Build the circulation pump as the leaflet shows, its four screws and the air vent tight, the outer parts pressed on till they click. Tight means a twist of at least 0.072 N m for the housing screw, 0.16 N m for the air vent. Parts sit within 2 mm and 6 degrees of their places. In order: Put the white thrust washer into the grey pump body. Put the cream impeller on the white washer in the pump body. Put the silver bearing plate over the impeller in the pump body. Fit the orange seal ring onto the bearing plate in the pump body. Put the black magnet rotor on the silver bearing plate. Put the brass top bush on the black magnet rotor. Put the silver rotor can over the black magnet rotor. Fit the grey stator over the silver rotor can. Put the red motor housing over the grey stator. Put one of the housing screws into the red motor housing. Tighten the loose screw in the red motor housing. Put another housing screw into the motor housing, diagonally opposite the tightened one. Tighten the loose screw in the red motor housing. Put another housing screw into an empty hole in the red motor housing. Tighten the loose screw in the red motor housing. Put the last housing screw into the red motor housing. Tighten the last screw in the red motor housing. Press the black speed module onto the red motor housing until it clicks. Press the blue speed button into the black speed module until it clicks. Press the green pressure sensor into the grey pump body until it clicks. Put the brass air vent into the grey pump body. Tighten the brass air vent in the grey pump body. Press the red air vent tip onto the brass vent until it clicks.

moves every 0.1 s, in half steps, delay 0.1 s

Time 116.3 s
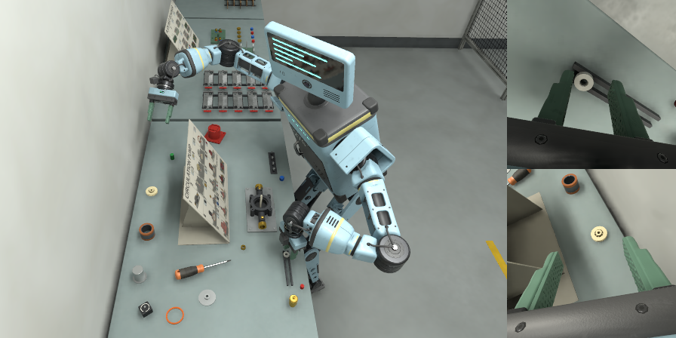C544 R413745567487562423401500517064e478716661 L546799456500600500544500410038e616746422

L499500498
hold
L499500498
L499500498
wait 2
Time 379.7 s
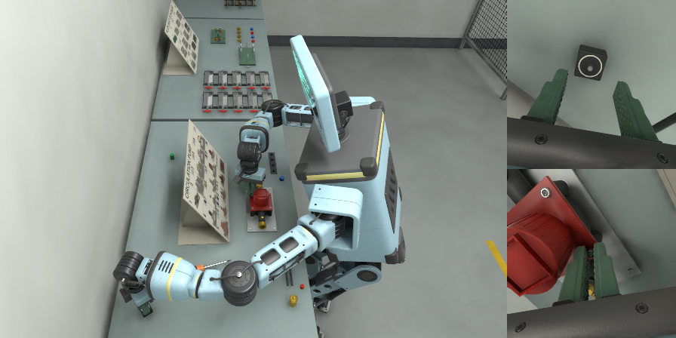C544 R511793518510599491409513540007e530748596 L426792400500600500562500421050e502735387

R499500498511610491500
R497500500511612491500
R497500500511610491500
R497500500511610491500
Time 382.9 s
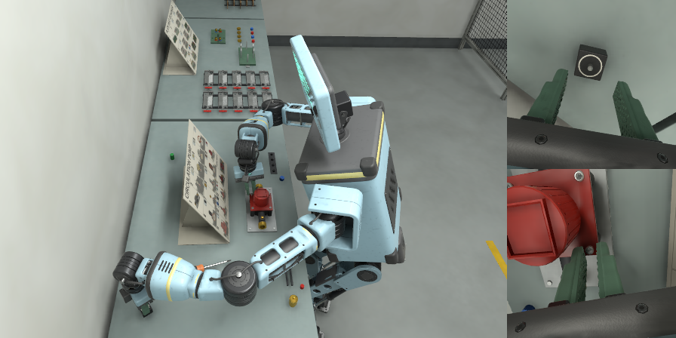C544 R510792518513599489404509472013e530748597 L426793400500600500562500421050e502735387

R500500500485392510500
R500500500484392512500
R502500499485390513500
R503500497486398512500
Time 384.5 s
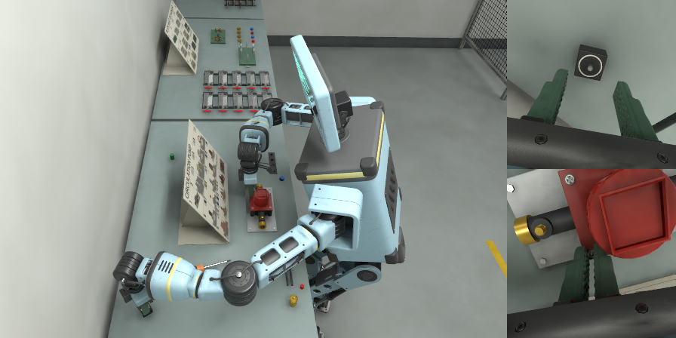C544 R511793518509599492503492400007e529746596 L426793400500600500562500421050e502735387

R500502500509608492500
R500502500511610491500
R500504500511610491500e500504500
R500504500511612491500
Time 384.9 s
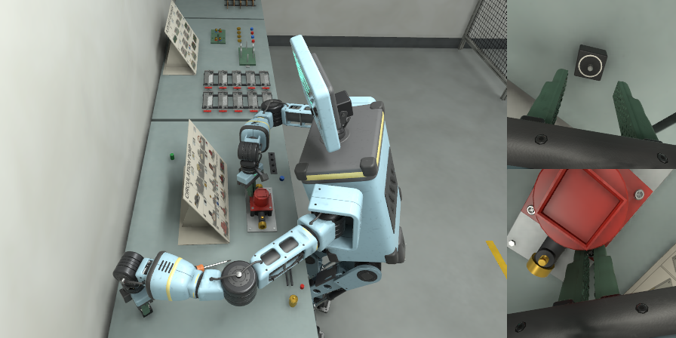C544 R511793518509599492434500425007e530748596 L426793400500600500562500421050e502735387

R500502500511612491500
R499502498511612491500
R499504498511612491500
R499504498509612492500
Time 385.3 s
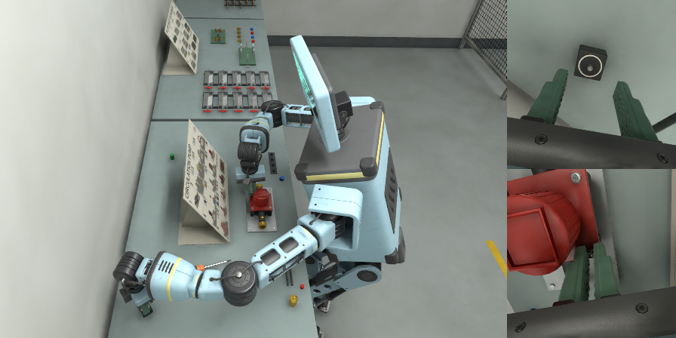C544 R511793518509599492400509499007e530749595 L426793400500600500562500421050e502736387

R499504498509610492500
R499504498511610491500
R499504498511612491500
R499504498509612492500
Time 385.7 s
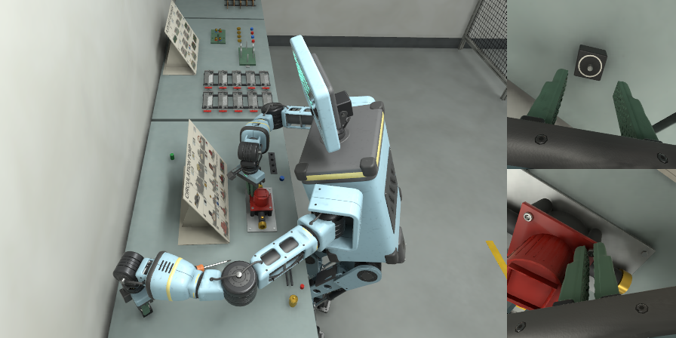C544 R511793518509599493434512574007e530751595 L426793400500600500562500421050e502735387

R497504500509610492500
R497504500509610492500
R497504500511612491500
R498504501511612491500
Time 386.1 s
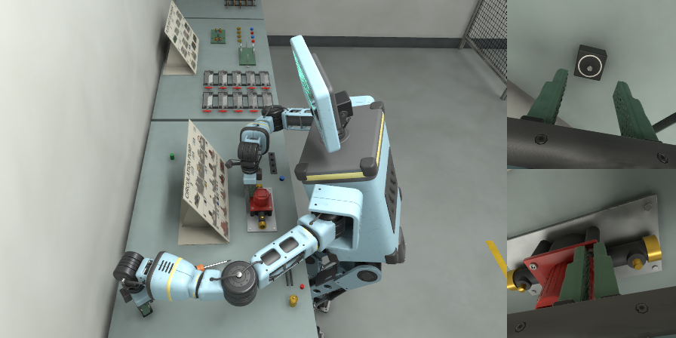C544 R511793518509599492512507599007e531754594 L426793400500600500562500421050e502735387

R498504501511612491500
R498504501512612492500
R498504501512610492500
R498504501511602491500
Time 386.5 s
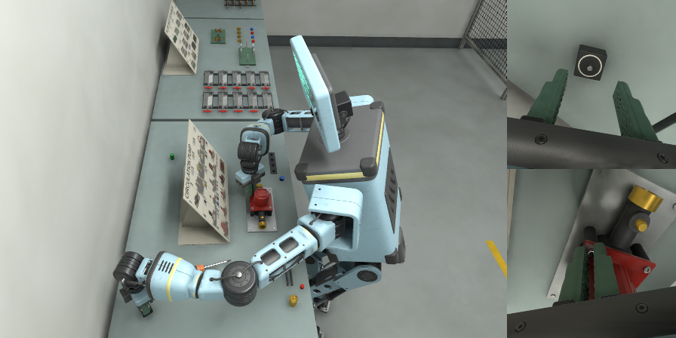C544 R511793518509599492583497556007e532757593 L426793400500600500562500421050e502735387

R498504501506566495500
R498502501502524496510
R500498500498504494505e500494506
R500494500492492494500e498480513
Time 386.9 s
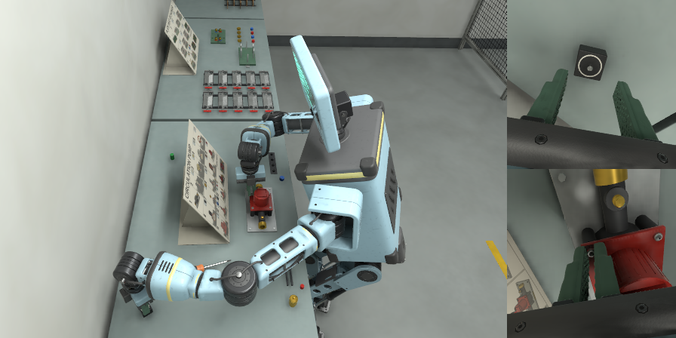C544 R511793518509599492599492510015e532759592 L426793400500600500562500421050e502735387

R497492503489452499500e491450521
R497496503487412506500e492452518
R497498503485394510500
R500502500485392513500
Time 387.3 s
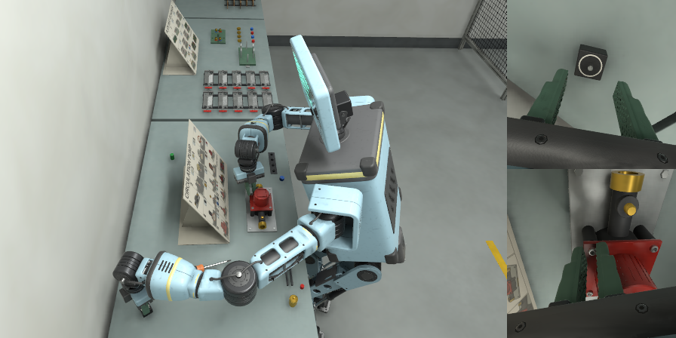C544 R510792518513599489590493544012e531752595 L426792400500600500562500421050e502735387

R500500500485392513500
R500500500485390513500
R500500500485390513500
R500500500486390512500
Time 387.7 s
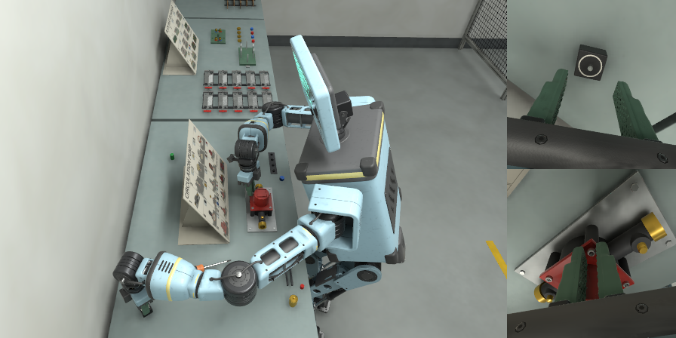C544 R510792518513598489528507596012e531750596 L426793400500600500562500421050e502735387

R500500500486390512500
R500500500485390513500
R500500500485392513500
R500500500486392512500
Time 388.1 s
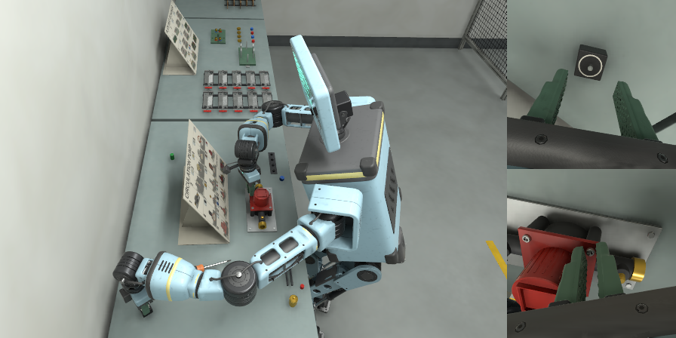C544 R510792518513599489447516583012e530749596 L425793400500600500562500421050e502735387

R500500500485390510500
R500500500484390512500
R500500500485390513500
R500500500485390513500
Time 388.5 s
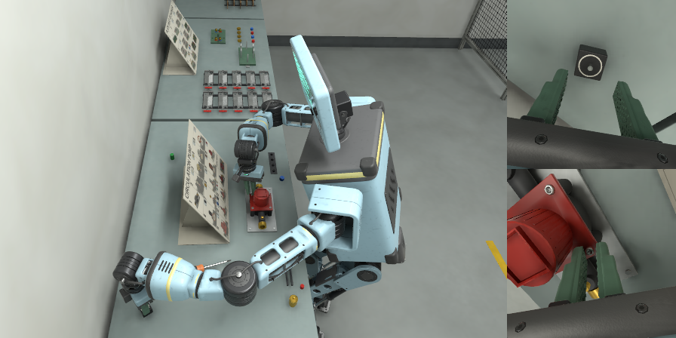C544 R510792518513598489402515515012e530748597 L425793400500600500562500421050e502735387

R500500500486390512500
R498500501486392512500
R500500500485392513500
R500500500485392513500
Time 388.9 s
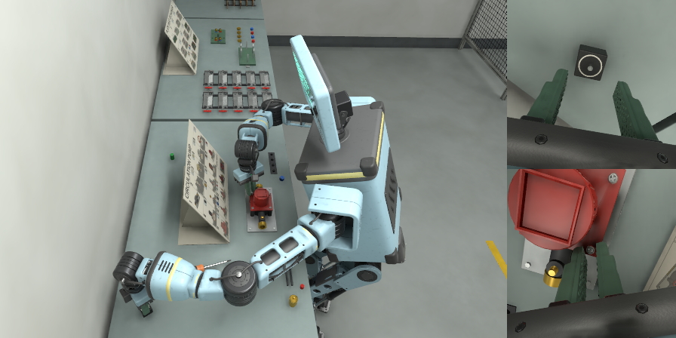C544 R510792518513599489423503436012e530747597 L426793400500600500562500421050e502735387

R502500499486392512500
R503500497488398510500
R503500497492436507500
R502500499497478503500
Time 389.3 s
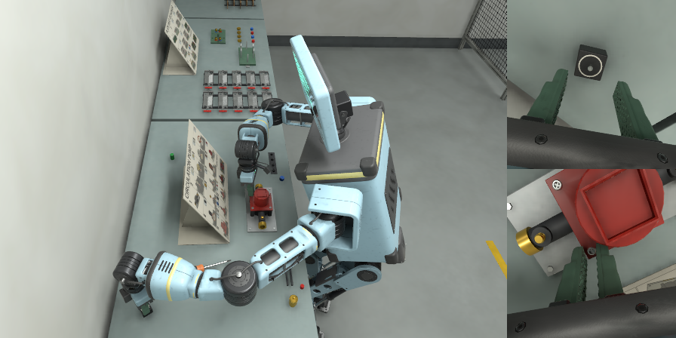C544 R510792518513599489494490401012e530747597 L426793400500600500562500421050e502735387

hold
hold
R500504500504500505500
R500508500508500509488
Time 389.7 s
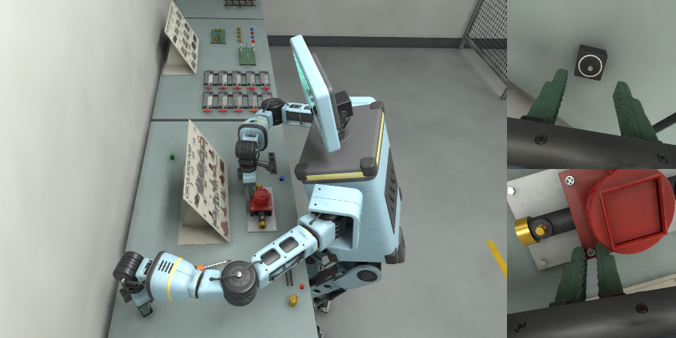C544 R511792518513599489504489401012e530747596 L426793400500600500562500421050e502735387

R499506498
hold
hold
R500502500500508500500
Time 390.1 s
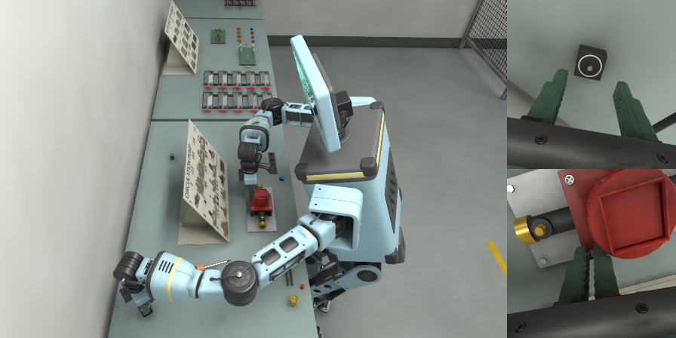C544 R511793518509599493504492400007e529746596 L426792400500600500562500421050e502735387

R500502500504548499500
R500504500509588495500
R500504500509606492500
R500502500509612492500
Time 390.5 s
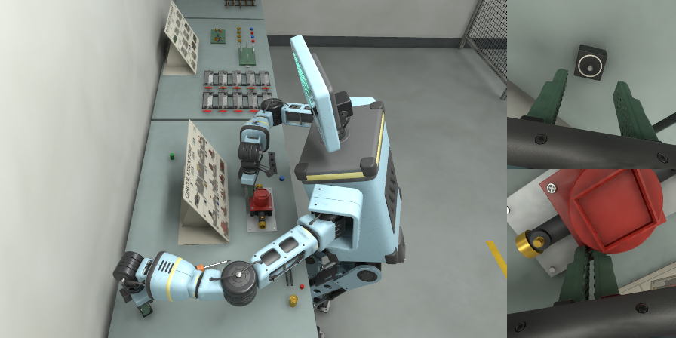C544 R511793518508599493470496405007e529747595 L426793400500600500562500421050e502735387

R500502500509612492500
R500502500509612492500e500504500
R500502500509610492500
R500502500509610492500
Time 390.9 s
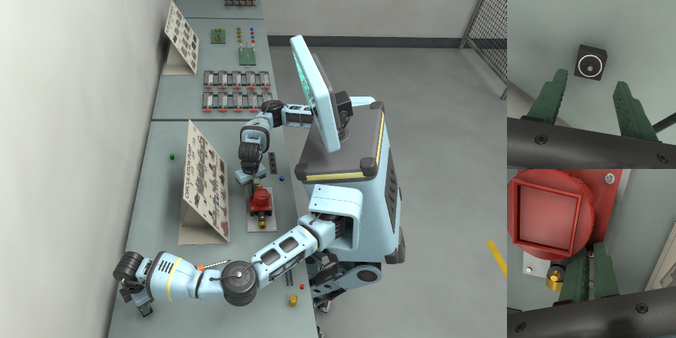C544 R511793518508599493409504459007e530748595 L426793400500600500562500421050e502736387

R500502500508610491500
R500502500508610491500
R500502500511610491500
R500502500511610491500
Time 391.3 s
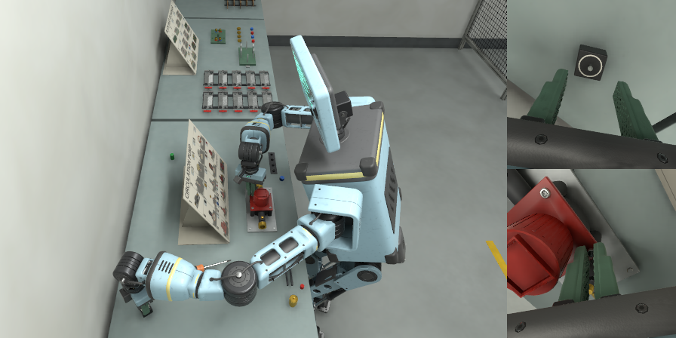C544 R511793518508599492409510541007e530750595 L426793400500600500562500421050e502736387

R500502500509612492500
R500502500509610492500
R500502500509610492500
R500502500509610492500
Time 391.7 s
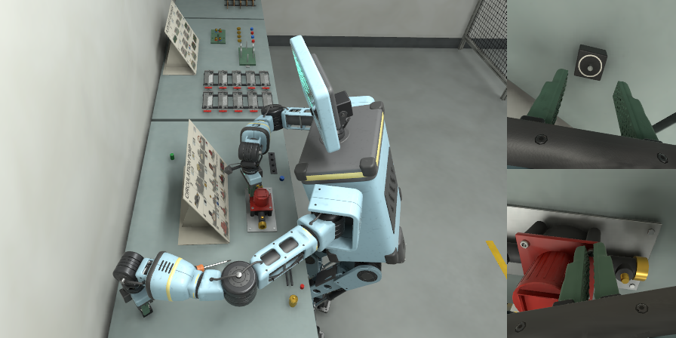C544 R511793518508599493471509595007e531753594 L426793400500600500562500421050e502736387

R500502500509610492500
R500502500509610492500
R500502500509610492500
R500502500511610491500
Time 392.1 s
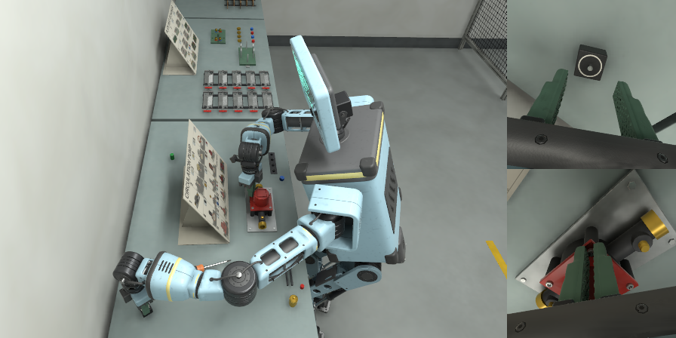C544 R511793518508599492552502585007e531756593 L426793400500600500562500421050e502736387

R500502500511610491500
R500502500509602492500
R500502500506564495500
R500502500502522496510
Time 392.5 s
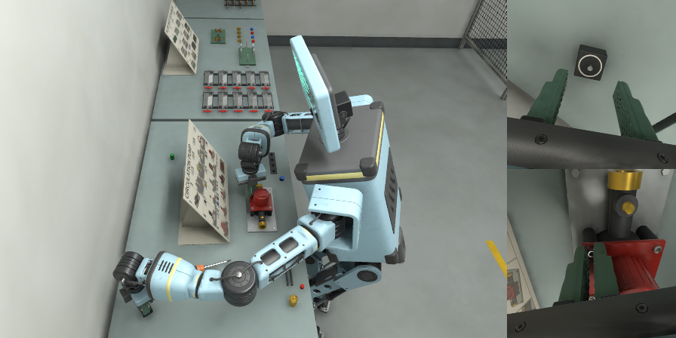C544 R511793518508599493598494520007e532760592 L426793400500600500562500421050e502736387

R500498500496504493505
R498494501491492489500e500484513
R497494503487452498500e492448525
R497496503485412507500
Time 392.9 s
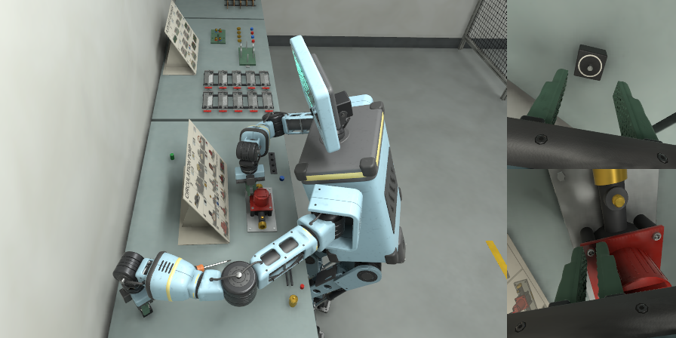C544 R510793518512599490599489513012e532759593 L426793400500600500562500421050e502735387

R498498501485394510500
R500500500485392513500
R500500500485392513500
R500500500486390512500
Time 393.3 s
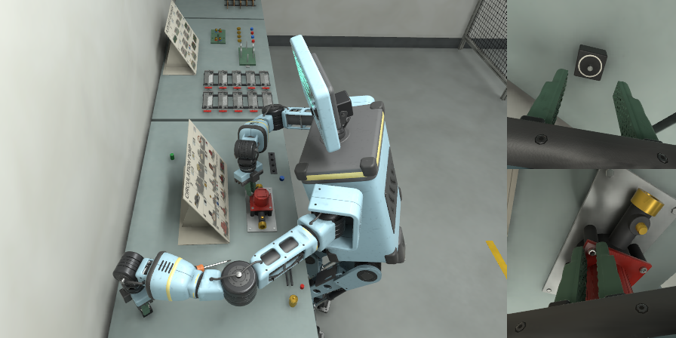C544 R510792518513598489564500577012e531753595 L426793400500600500562500421050e502735387

R500500500485390513500
R500500500485392513500
R500500500485392513500
R500500500486390512500
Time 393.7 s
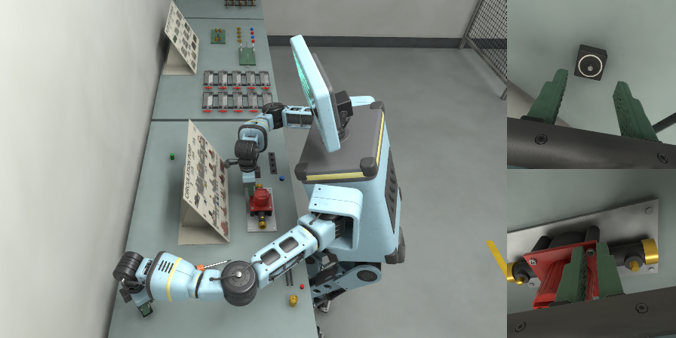C544 R510792518513599489486513598012e531751596 L426793400500600500562500421050e502735387

R500500500486390512500
R499500498485392513500
R500500500484390512500
R500500500486390512500
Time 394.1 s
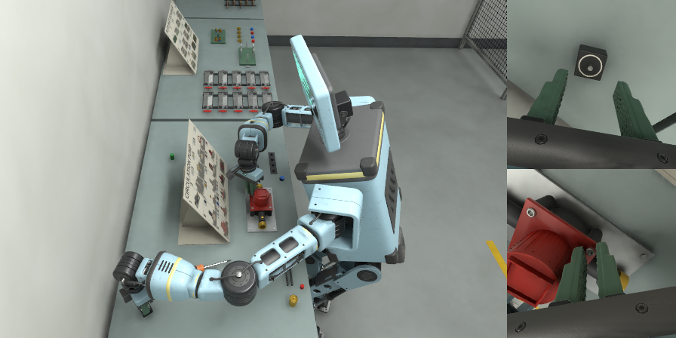C544 R510792518513599489417517553012e531750596 L426793400500600500562500421050e502735387

R500500500485392513500
R500500500484390512500
R498500501486390512500
R500498500486392512500
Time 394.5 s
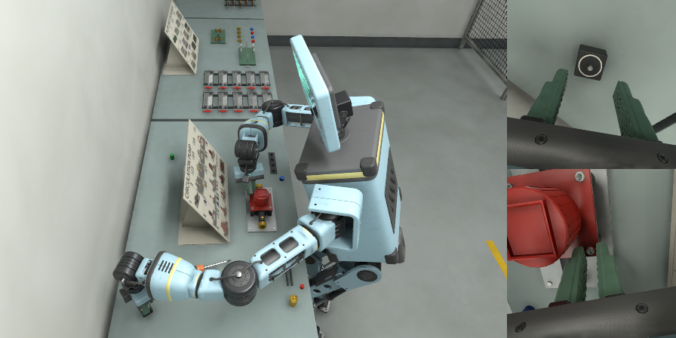C544 R510792518513598488405510472012e531749596 L426793400500600500562500421050e502735387

R500500500485390513500
R500500500485390513500
R502500499486392512500
R503500497486398512500
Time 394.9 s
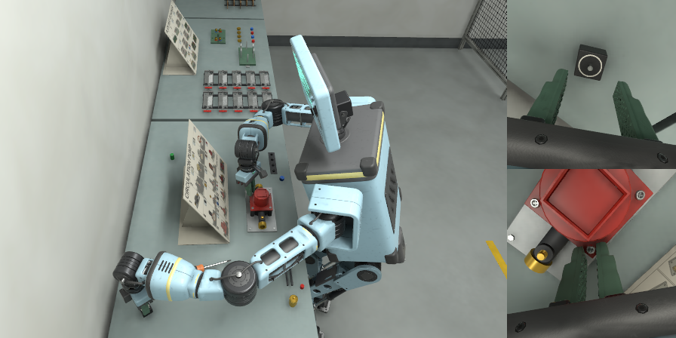C544 R510792518513599489456495410012e530748597 L426793400500600500562500421050e502735387

R503500497492436507500
hold
R500500500500498500500
hold
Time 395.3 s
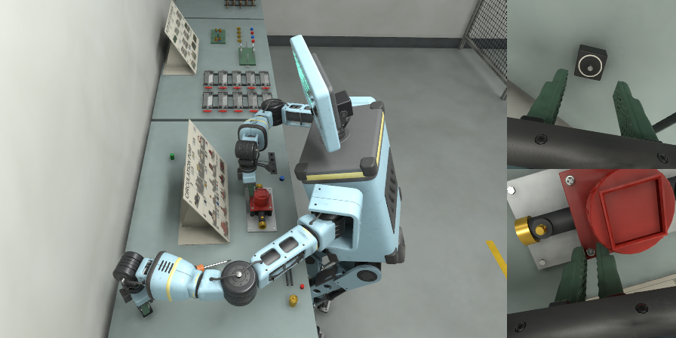C544 R511792518513599489504489401012e530747596 L426793400500600500562500421050e502735387

hold
R500504500505500506500
R500508500509500511488
R500506500507500508500
R500504500503500503500
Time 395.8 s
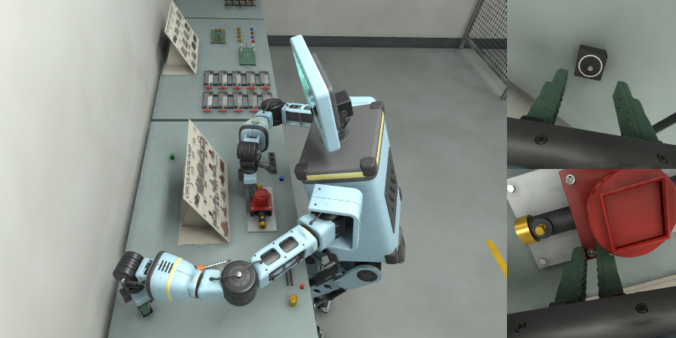C544 R511793518509599492505492400008e529747596 L426793400500600500562500421050e502735387

hold
R500504500500508500500
R500504500503546497500
R500504500506588495500
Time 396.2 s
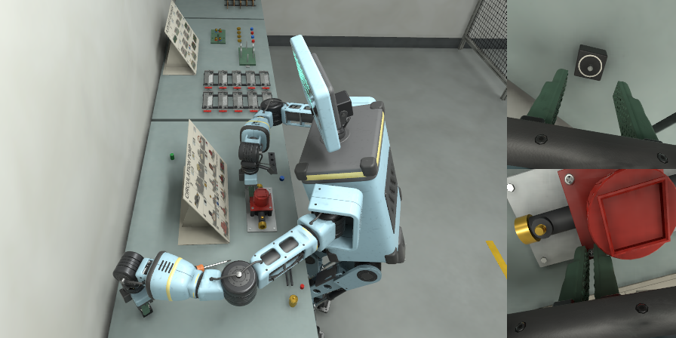C544 R511793518507600494503493400007e529746595 L426793400500600500562500421050e502735387

R500504500508608493500
R500504500509612492500e500506500
R500504500509612492500
R500504500509612492500
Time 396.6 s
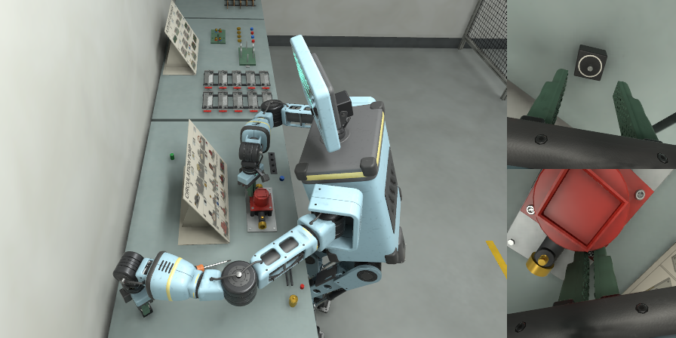C544 R511793518507600494435500424007e529748595 L426793400500600500562500421050e502735387

R500504500508612493500
R500502500508612493500
R500502500509612492500
R500502500508612491500
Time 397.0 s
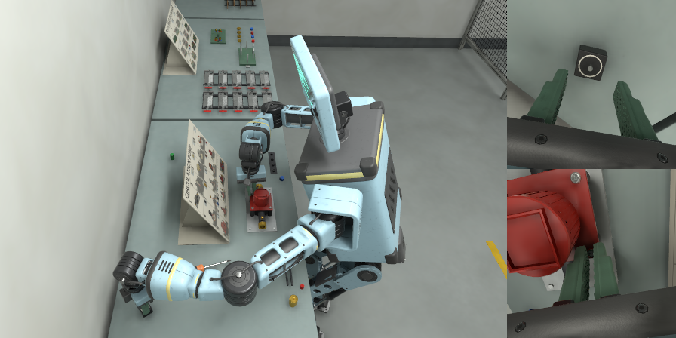C544 R511793518507600493400507499007e530750595 L426793400500600500562500421050e502736387

R500502500508612493500
R500502500508610493500
R500502500509610492500
R500502500509610492500
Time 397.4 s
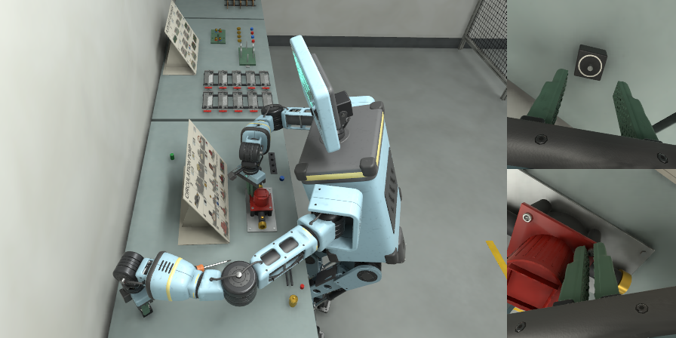C544 R511793518507600493434510574007e530753594 L426793400500600500562500421050e502736387

R498502501509612492500
R498502501508612493500
R498502501508610493500
R498504501509610492500
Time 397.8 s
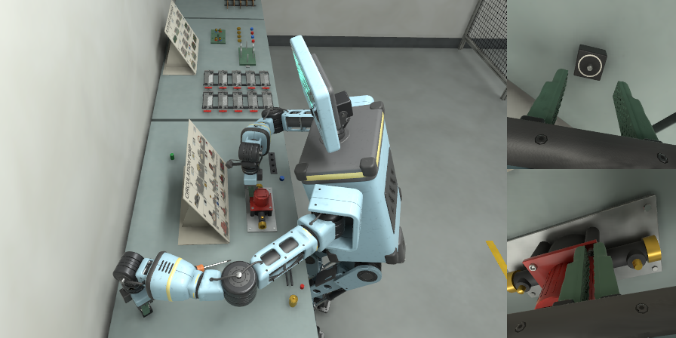C544 R511793518508599493512506599007e531756593 L426793400500600500562500421050e502736387

R498502501509610492500
R498502501510612494500
R498502501510612494500
R498502501509604492500
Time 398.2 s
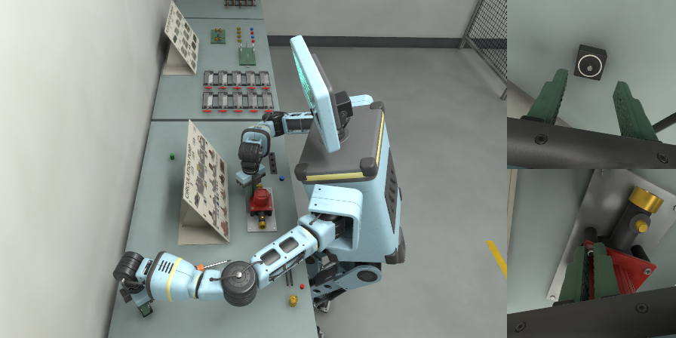C544 R511793518507599493582498557007e532760592 L426793400500600500562500421050e502736387

R498502501506562495500
R498502501500522497510
R500498500495504494505e501492507
R500494500491492489500e496474517
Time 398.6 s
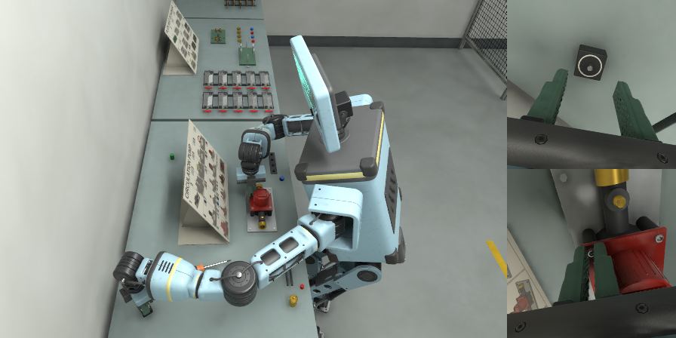C544 R510793518508599493599493510014e533763591 L426793400500600500562500421050e502736387

R498494501488456495500e487440527
R497496503485418505500e487436527
R497498503485402510500
R500500500486400512500
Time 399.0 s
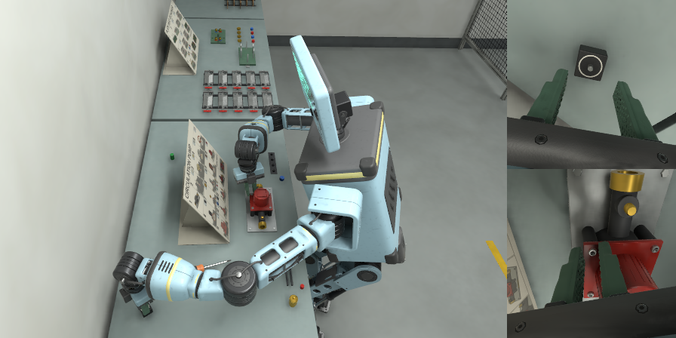C544 R510792518513598489590493542012e531752595 L425793400500600500562500421050e502736387

R500500500486398512500
R500498500486398512500
R500500500486400512500
R500500500486400512500
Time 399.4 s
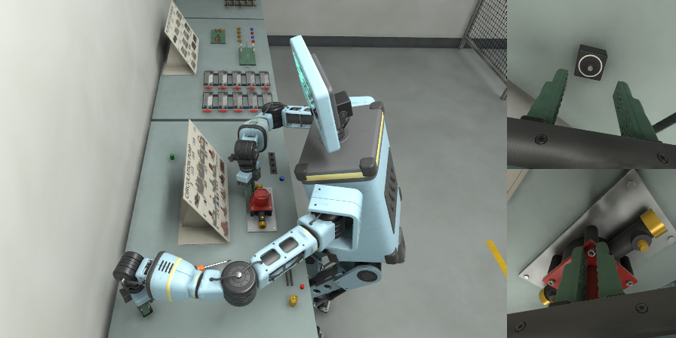C544 R510792518513598489536506593012e531751596 L426793400500600500562500421050e502736387

R500500500486398512500
R500500500486398512500
R500500500486400512500
R500500500486400512500
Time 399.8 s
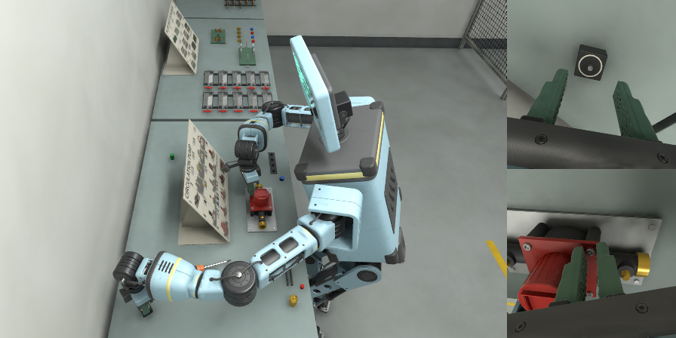C544 R510792518513599489460516590012e530750596 L426793400500600500562500421050e502736387

R500500500486398512500
R500500500486398512500
R502500499486400512500
R503500497488406510500
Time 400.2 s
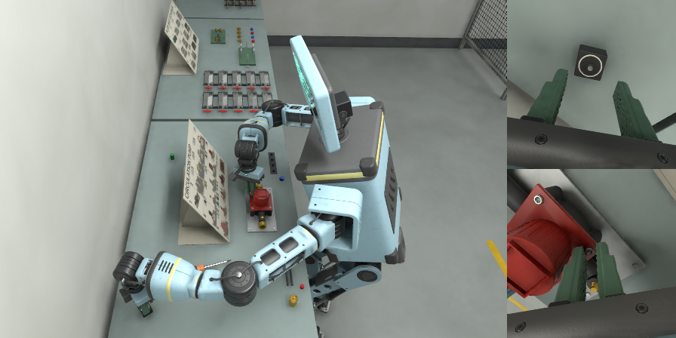C544 R510792518513599489407516534012e530749597 L426793400500600500562500421050e502736387

R503500497492442507500
R502500499498480501500
hold
hold
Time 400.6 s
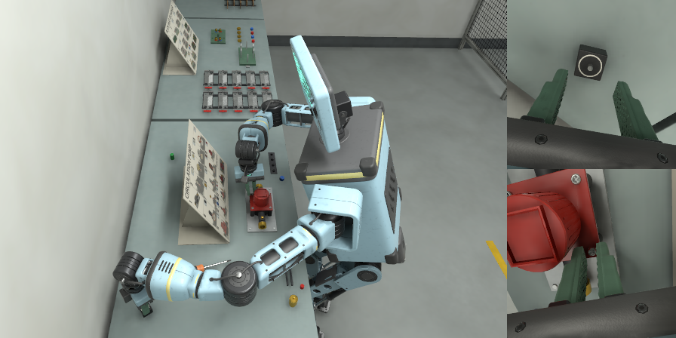C544 R511792518513599489401512489012e530748596 L426793400500600500562500421050e502736387

R500504500505500506500
R500508500509500511488
R500506500508500509500
hold
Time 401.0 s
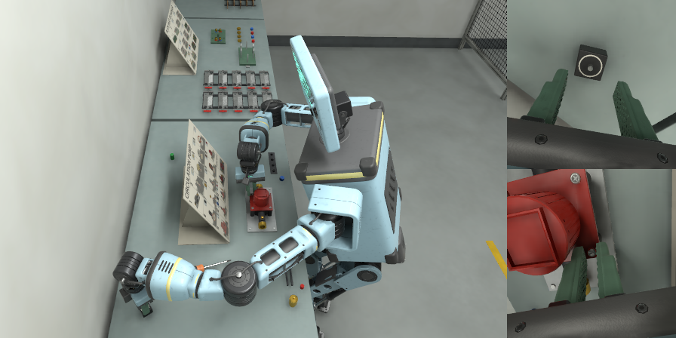C544 R511793518509599493401508489008e529748595 L426793400500600500562500421050e502736387

hold
R500502500500508500500
R500502500503548497500
R500502500506592495500
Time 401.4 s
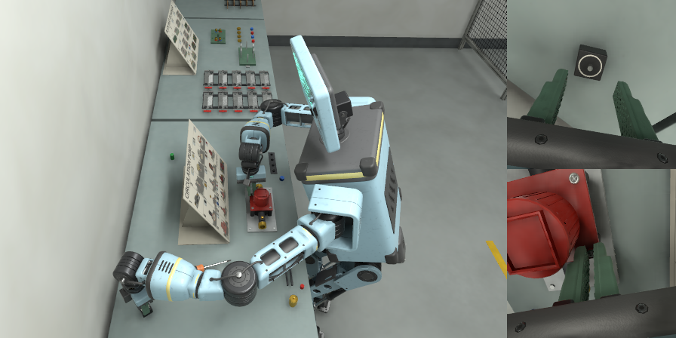C544 R511793518507600494401507492007e529747595 L426793400500600500562500421050e502736387

R500502500508612493500
R500502500509616492500e502506499
R500502500508616491500
R500502500508614493500
